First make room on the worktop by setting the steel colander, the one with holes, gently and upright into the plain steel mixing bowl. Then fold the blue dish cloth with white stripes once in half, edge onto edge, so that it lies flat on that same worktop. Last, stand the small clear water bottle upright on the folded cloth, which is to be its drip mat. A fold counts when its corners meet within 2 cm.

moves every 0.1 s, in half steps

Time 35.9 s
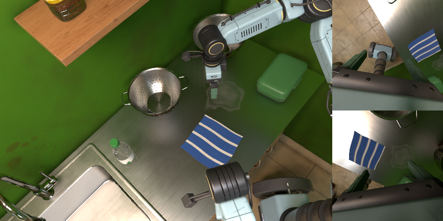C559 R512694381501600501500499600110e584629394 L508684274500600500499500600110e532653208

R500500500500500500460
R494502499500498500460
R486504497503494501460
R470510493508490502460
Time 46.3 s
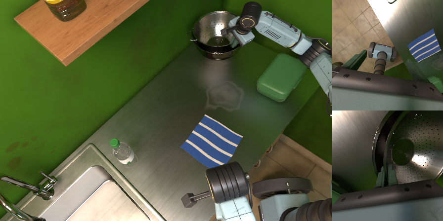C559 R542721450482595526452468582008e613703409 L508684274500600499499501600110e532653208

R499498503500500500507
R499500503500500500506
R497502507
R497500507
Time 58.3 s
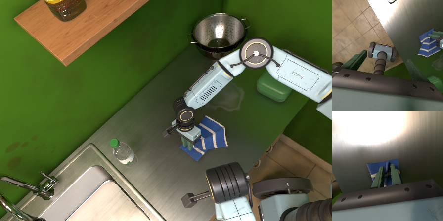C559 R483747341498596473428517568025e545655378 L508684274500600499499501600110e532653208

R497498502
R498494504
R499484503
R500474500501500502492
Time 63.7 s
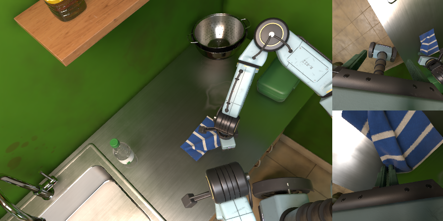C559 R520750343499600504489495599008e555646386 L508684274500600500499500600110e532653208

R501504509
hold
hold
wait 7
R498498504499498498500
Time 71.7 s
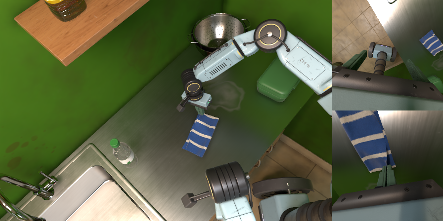C559 R500745379514599491416517552001e558656393 L508684274500600499499501600110e532653208

R499522506
R499512503
R501504502499500498500
hold
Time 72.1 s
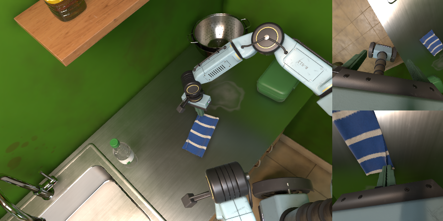C559 R500748379514599491417517553001e557658393 L508684274500600500499500600110e532653208

R500500500
R500498500
R502488496501498502500
R505474492502496503500
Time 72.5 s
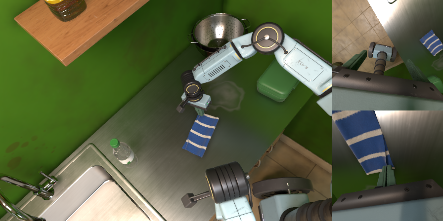C559 R500747379514599491416517552001e558657393 L508684274500600499499501600110e532653208

R510456486504496507500
R513442480506496510500
R516436473506496510500
R515442472506498510500
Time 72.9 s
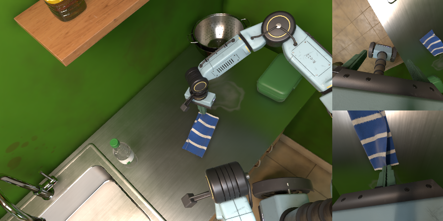C559 R503735375507600496414509550001e564650395 L508684274500600500499500600110e532653208

R511456476505500508500
R508470483503500505500
R505486492
hold
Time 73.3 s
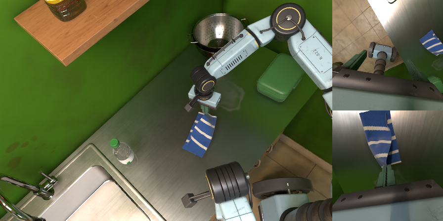C559 R505728371503600499414503550001e568645396 L508684274500600500499500600110e532653208

hold
hold
hold
R493504507499500498500
R484512512497500495500
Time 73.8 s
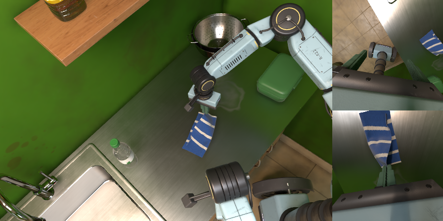C559 R504729372503600498414504550001e568646396 L508684274500600500499500600110e532653208

R478518518496498493500
R476522522496498493500
R479524523496496493500
R484526519495496492500
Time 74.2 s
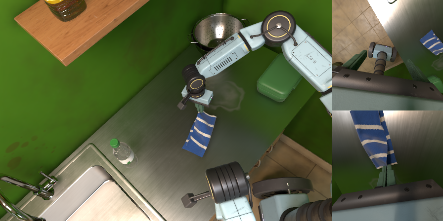C559 R499733376509599495413511549001e562650394 L508684274500600499499501600110e532653208

R486528516495496492500
R488532515496496493500
R491532515497498495500
R494532513496500493500
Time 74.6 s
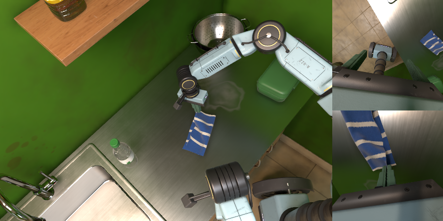C559 R497740380515598491413517546001e557655391 L508684274500600499499501600110e532653208

R495530510497500492500
R497530507499500494500e476516484
R498528504497500495500e476502477
R499522503e477492474
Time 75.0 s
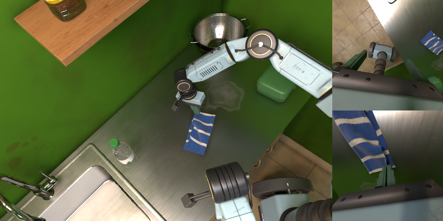C559 R496746381520597489414523546001e552659388 L508684274500600499499501600110e532653208

R499512503499500498500
hold
hold
hold
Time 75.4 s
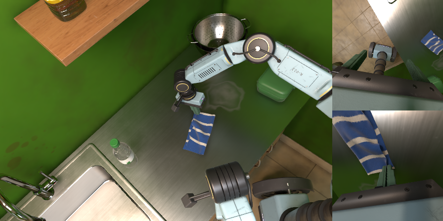C559 R496748382521597489414524546001e550658386 L508684274500600499499501600110e532653208

R502500499500500500512
hold
hold
hold
R500498500501500502500
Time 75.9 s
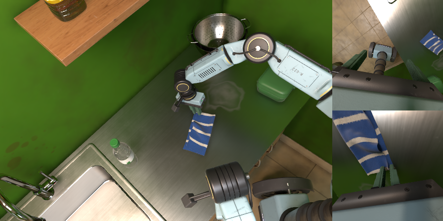C559 R496748381521597489414524546013e550658386 L508684274500600499499501600110e532653208

R501490502507498512500
R506482501512496523500
R515486498514498527500
R525498494514500527500
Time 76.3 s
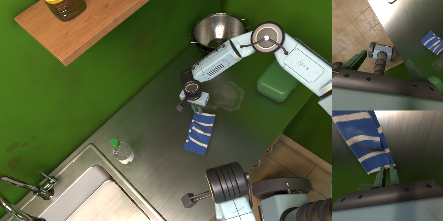C559 R498745382507600497411508545013e557651390 L508684274500600500499500600110e532653208

R517502494508500516500
hold
hold
R500500500500500500486
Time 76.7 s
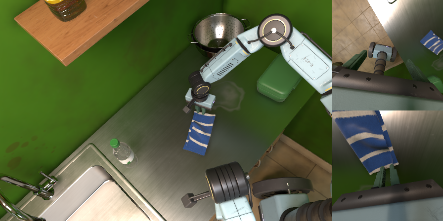C559 R500746381500600500411500546013e560647391 L508684274500600500499500600110e532653208

hold
hold
hold
hold
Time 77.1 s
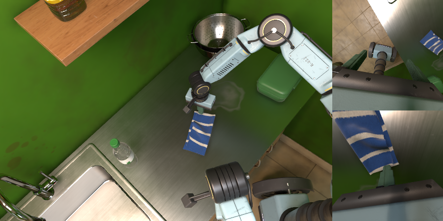C559 R500746381500600500411500546000e560647391 L508684274500600499499501600110e532653208

R500506500
R500510500
R492508503
R484506505
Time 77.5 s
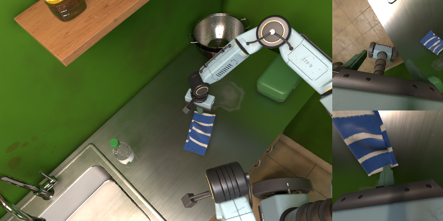C559 R499747381500600500411500546000e560648391 L508684274500600499499501600110e532653208

R484504505
R489504505
R492506503
R494508501
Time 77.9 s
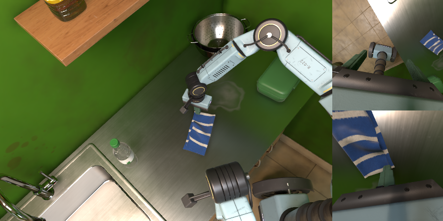C559 R496748382500600500411500545000e558650390 L508684274500600499499501600110e532653208

R497508502
R498506501
hold
hold
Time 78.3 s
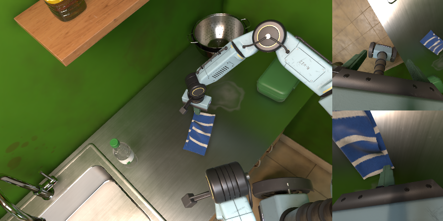C559 R496749382500600500411500546000e557651390 L508684274500600500499500600110e532653208

R499490498
R499474494500500500522
R493454478497500502500e507472493
R487446456492500503500
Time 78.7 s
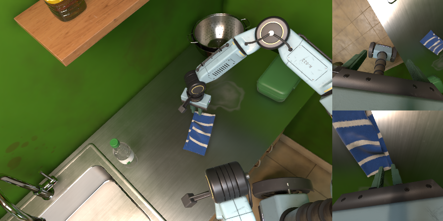C559 R495742379498600498411499546022e558648389 L508684274500600499499501600110e532653208

R476460428489500505500
R469480409485502507500
R466496404485502507500
R466504408485502507500
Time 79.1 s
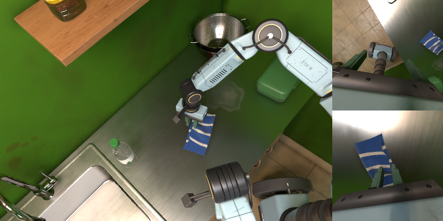C559 R488739359494599488412500547022e554646385 L508684274500600499499501600110e532653208

R471514424488500507500
R476522439490500506500
R484524458
R489518474497500502500
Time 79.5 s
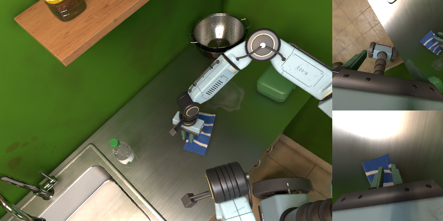C559 R484742348491598483412500547022e549649380 L508684274500600499499501600110e532653208

R494510487
R498502497498500501500
hold
hold
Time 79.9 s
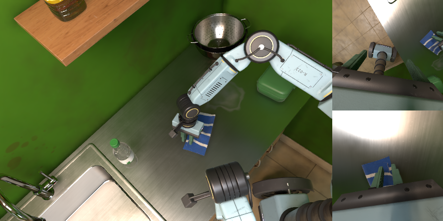C559 R483744346490598482412500547022e548650379 L508684274500600499499501600110e532653208

R501514502
R501526502500500500496e491508494
R499524503
R498514501
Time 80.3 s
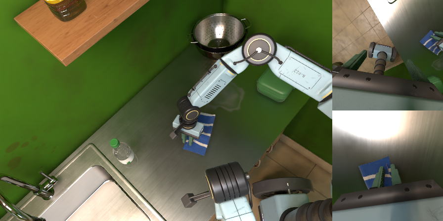C559 R483748347490598482412500547018e546651378 L508684274500600500499500600110e532653208

hold
hold
R500500500500500500482
hold
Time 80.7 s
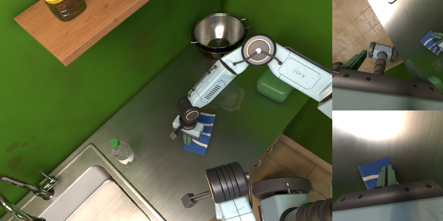C559 R483748346490598482412500547002e546652378 L508684274500600500499501600110e532653208

hold
hold
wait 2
R502490496
R505478492500496500500
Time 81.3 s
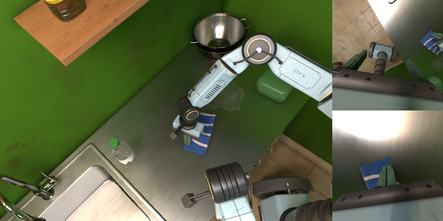C559 R483747346490598482411500547002e546651378 L508684274500600499499501600110e532653208

R505466490500492500500
R503462486500488500500
R498480485500486500500
R489502486500486500500
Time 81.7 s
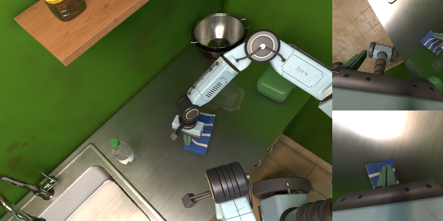C559 R483741343492598481408500538002e548649378 L508684274500600500499500600110e532653208

R488520491500488500500
R490528495500492500500
R493526500500496500500
R496522500500496500500
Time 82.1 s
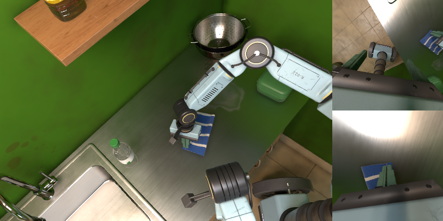C559 R481747342493598480406500533002e545653377 L508684274500600499499501600110e532653208

R497512499
hold
R500500500
hold
R500500500500500500512
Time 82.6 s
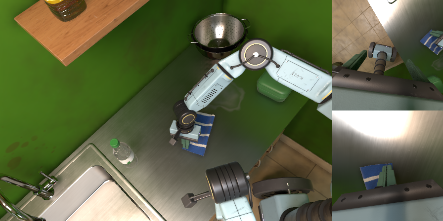C559 R481748342493598480405500532002e544654376 L508684274500600500499500600110e532653208

R500500500
hold
hold
R500498500
R502490499
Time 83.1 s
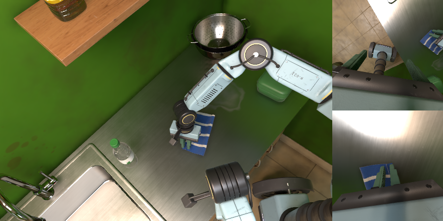C559 R481748342493598480405500532014e544654376 L508684274500600500499501600110e532653208

R506480494
R515486490
R523498488
R516504492
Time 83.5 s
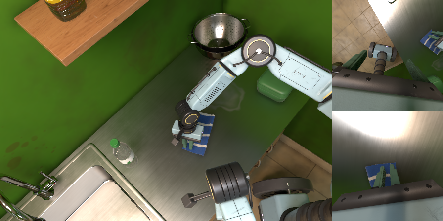C559 R484745340493598480405500532014e546651377 L508684274500600500499500600110e532653208

hold
hold
R500500500500500500486
hold
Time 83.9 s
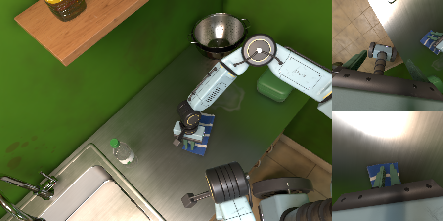C559 R485746340493598480405500532014e546651377 L508684274500600499499501600110e532653208

hold
hold
hold
R499506498
R499512498
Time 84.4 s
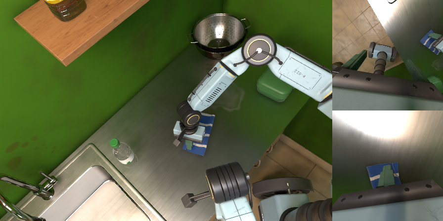C559 R485746340493598480405500532000e546651377 L508684274500600500499501600110e532653208

R493510500
R486504504
R484502505
R487504506
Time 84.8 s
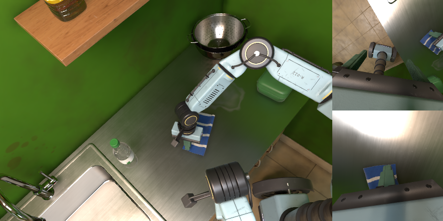C559 R482747340493598480405500532000e544653376 L508684274500600499499501600110e532653208

R490504504
R492506503
R496506500
R498506501e496498493
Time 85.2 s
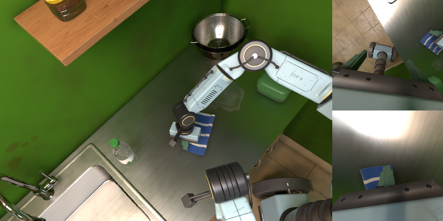C559 R481749341493598480405500532000e543655376 L508684274500600499499501600110e532653208

R500504500
hold
hold
hold
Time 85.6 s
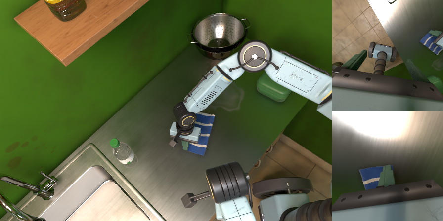C559 R481749341493598480405500532000e543654375 L508684274500600499499501600110e532653208

R501488502
R505472504500500500540
R518448506498500501540
R536432508496500500540
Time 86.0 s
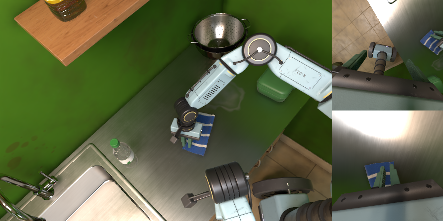C559 R483741342492598480405499532020e546651377 L508684274500600500499500600110e532653208

R563436510492500503540
R586452510488500503540
R598462510486500504528e591474566
R597464512485500507500e602486569
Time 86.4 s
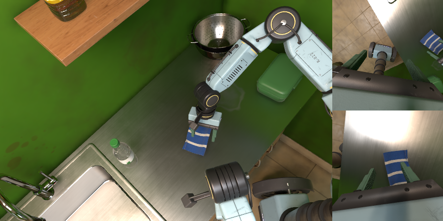C559 R502730344489595471406499533070e563643390 L508684274500600500499500600110e532653208

R587460526481502512500e622516582
R569456542477504517500e635554588
R537458555475504520500e626588577
R509462563476504522500
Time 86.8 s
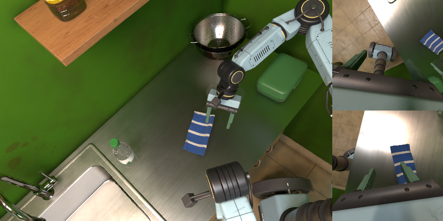C559 R514722352477588458407493536070e590653408 L508683274500600500499500600110e532653208

R489470559480504522500
R480476550486504518500e542652518
R476480548486504516500e519646500
R473480555486506518500
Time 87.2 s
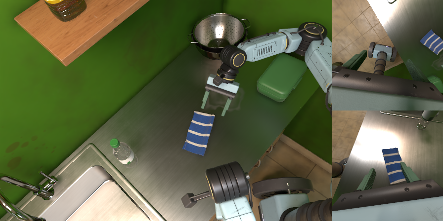C559 R510715365462575446410483540070e601685413 L508683274500600500499500600110e532653208

R469474564485506521500
R473478559486506518500
R480484540490504514500
R488492522494504509500
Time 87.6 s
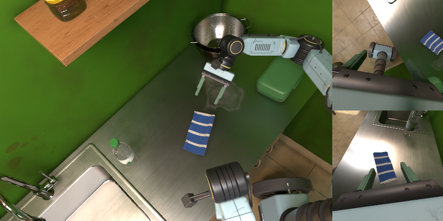C559 R505711375451564441414476545070e603697411 L508684274500600500499500600110e532653208

hold
hold
R500500500
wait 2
R491494496499502498500
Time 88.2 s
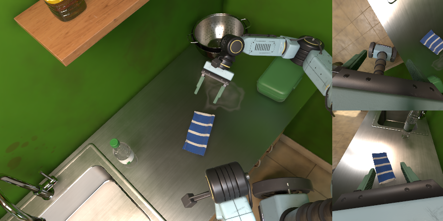C559 R504711376450564441415476547070e603698411 L508684274500600500499501600110e532653208

R478488490499506498500
R464480484497510499500
R458476482494514499500
R452474483494516499500e461486498
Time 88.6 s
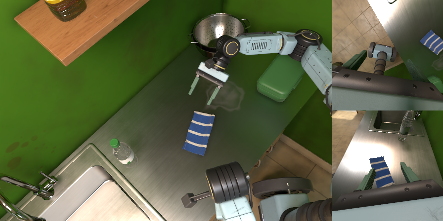C559 R497707373447563443418478553070e599690412 L508684274500600499499501600110e532653208

R441472478494518499500e437536483
R433470469494520499500e420558470
R425470462493524497500e414544464
R418472459492528498500
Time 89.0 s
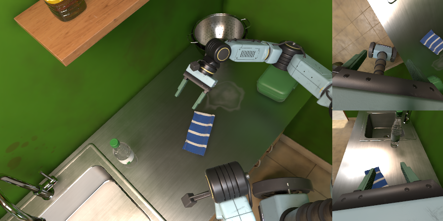C559 R485702367441562448425481564070e582699406 L508684274500600499499501600110e532653208

R415472454492528498500
R414478452492528498500
R414484450492530498500
R416488449492530498500
